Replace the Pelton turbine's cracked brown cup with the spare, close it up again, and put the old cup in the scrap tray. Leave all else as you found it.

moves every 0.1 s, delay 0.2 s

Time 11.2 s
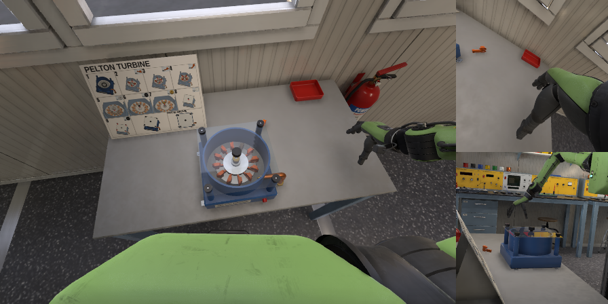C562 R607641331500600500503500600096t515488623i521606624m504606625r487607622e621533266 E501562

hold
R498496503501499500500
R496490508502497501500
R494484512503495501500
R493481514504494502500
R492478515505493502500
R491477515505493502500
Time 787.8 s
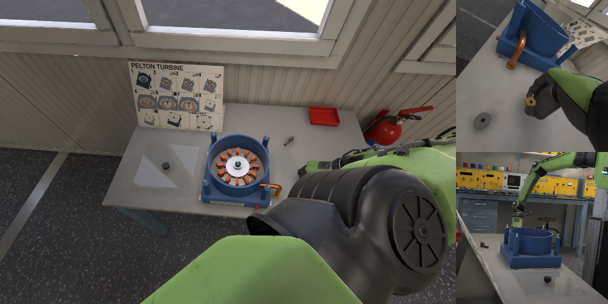C557 R580681330500600500410500543017t515531624i524563625m506563625r490542557e608567292 E463557

R500497502500499500500
R499494504500497501500
R498490508499495502500
R496486512499493503500
R493481515498490503500
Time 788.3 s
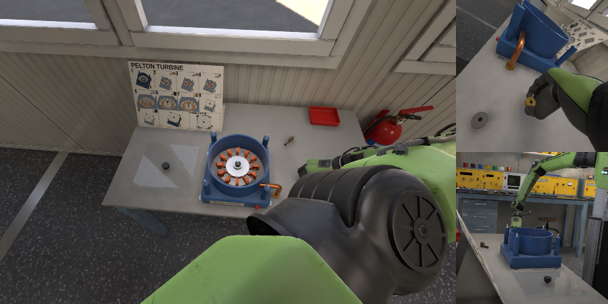C557 R580678332498600499408499539017t515531624i524563625m506563625r490542557e607566294 E463557

R490478518498488504500
R486475519497488504500
R483474519497487505500
R480474518497487504500
R478474517497487504500
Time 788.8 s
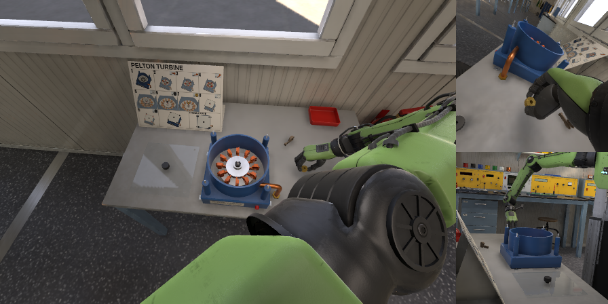C557 R574667341492599493402493520017t515531624i524563625m506563625r490542557e601559307 E463557

R476474515497487504500
R475475513497488504500
R474476511497488503500
R473476509497488503500
R472477507497488502500
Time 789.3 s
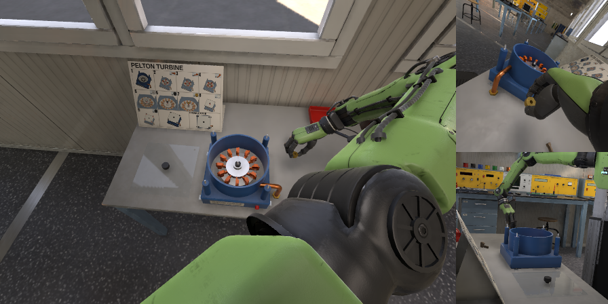C557 R562653348488598486401487497017t515531624i524563625m506563625r490542557e593551319 E463557

R470478506497489501500
R468479505497490501500
R466480503498491501500
R466483500499492500500
R465487497499494499500
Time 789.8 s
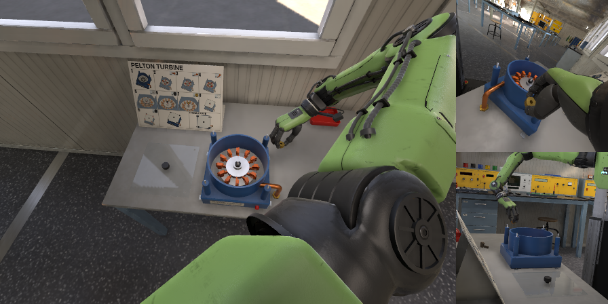C557 R546642351489597478404484478017t515531624i524563625m506563625r490542556e582543329 E463557

R463490495500496498500
R463493493502499497500
R465498491503503496500
R468502489504506496500
R472504488505508497500
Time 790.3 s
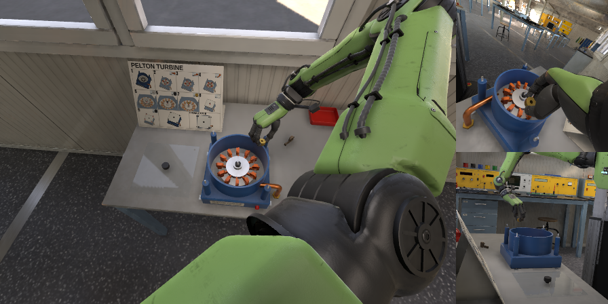C557 R527638348495598479404490473017t515531624i524563625m506563625r490542556e573535334 E463557

R477505489506510497500
R481506490505512497500
R484506490505513498500
R486505491505514499500
R488503492505514498500
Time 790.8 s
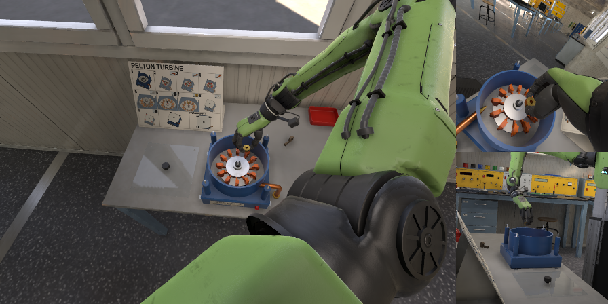C557 R515641343499599489400498491017t515531624i524563625m506563625r490542556e573533333 E463557

R491502492505514498500
R492501493505514499500
R494501494504512500500
R497500496503510500500
R499500498502507499500
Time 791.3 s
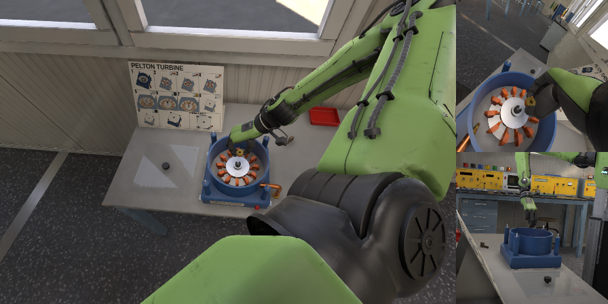C557 R510642340500600497401500516017t515531624i524563625m506563625r490542556e578535331 E463557

R499500498501504499500
R499500498501502500500
hold
hold
hold
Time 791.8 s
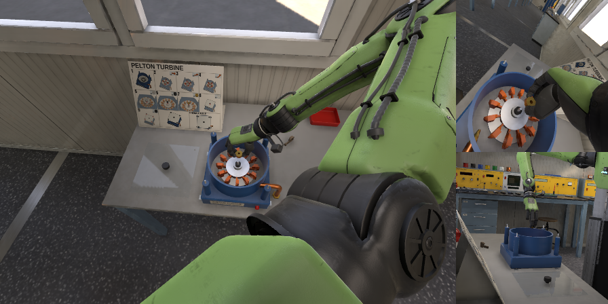C557 R510642339500600500403500524017t515531624i524563625m506563625r490542556e580537330 E463557

hold
R499505500e498505501
R499513500e498513501
R500520500e499519501
R500522501e499521501
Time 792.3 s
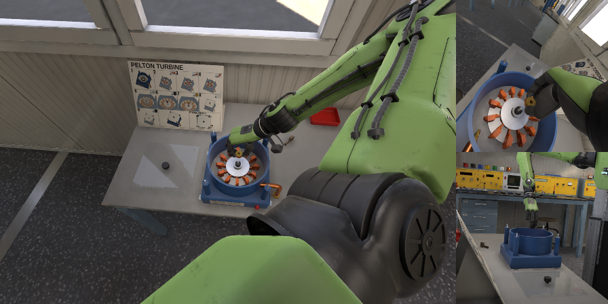C557 R510642340500600500403500524017t515531624i524563625m506563625r490542556e579537330 E463557

R499518500e499518501
R499509500
hold
hold
hold
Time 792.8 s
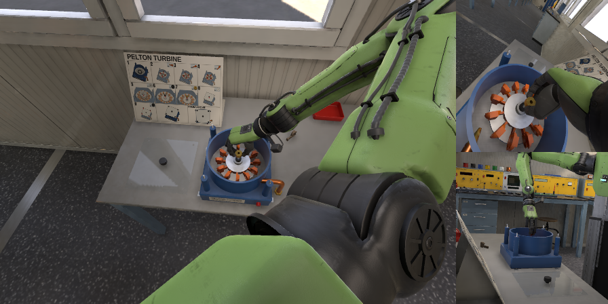C557 R510642340500600500403500524017t515531624i524563625m506563625r490542556e579536330 E463557

hold
R500502500
R499505500e499505501
R499508499e499508501
R499507500
R500503500t503519494m499489496r500501499
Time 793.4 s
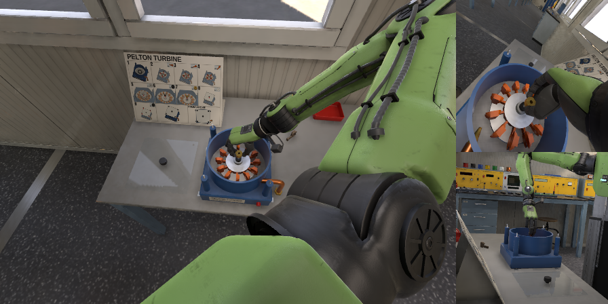C557 R510642340500600500403500524017t515531624i524563625m506563625r490542556e579537330 E463557

hold
hold
hold
hold
R500502500t500519494m500491496
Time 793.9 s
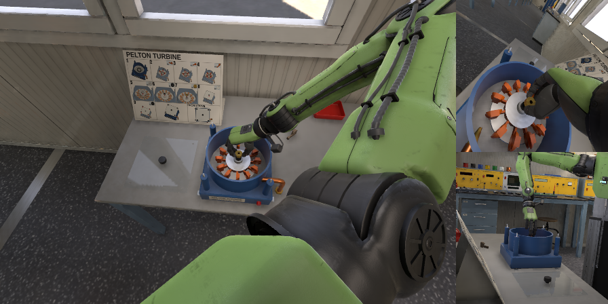C557 R510642340500600500403500524017t516531624i524563625m505562625r490543556e579537330 E463557

R500505500
R500505500
hold
hold
hold
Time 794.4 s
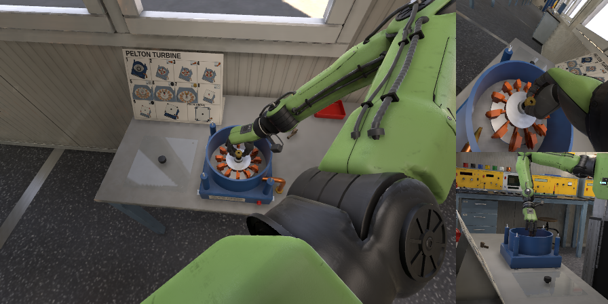C557 R509642340500600500403500524017t516531624i524563625m505562625r490543556e579536330 E463557

Rt500511497i499494498m500495498
Rt500501500i500499500m500499500
R501502500t500499500i500501500m500501500
Rt500498500i500503500m500503500
Rt500497500i500504500m500504500
Rt500492500i500507500m500507500r500499502
Rt500491500i499510500m501509500r500498506
Ri499506500m501506500r500497507
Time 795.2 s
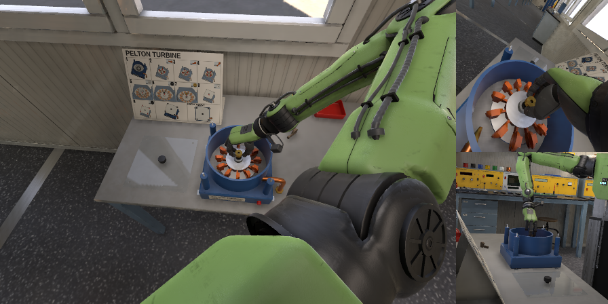C557 R510642340500600500403500524024t516528625i525567625m505566625r490543556e579537330 E463557

Rr500498506
Rr500499504
Rr500500503
hold
hold
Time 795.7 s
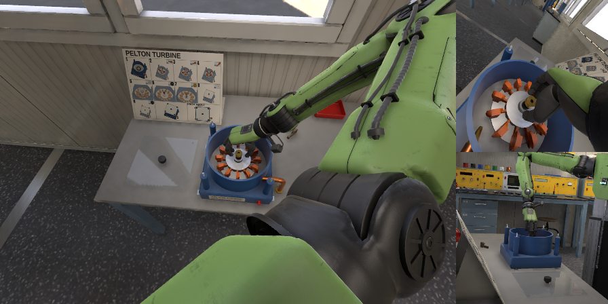C557 R510642340500600500403500524039t515520625i524574625m506573625r490540565e579537330 E463557

hold
R499503500
R499504500
hold
R500500500
hold
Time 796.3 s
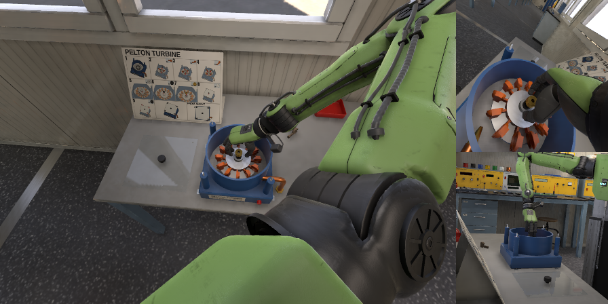C557 R510642340500600500403500524040t516519625i524574625m506573625r490540566e579536330 E463557

hold
R499499500499495500500
R498497501498489501500
R499497501499486501500
R500498500500485500500
R500498499502484499500
R500498499503484498500
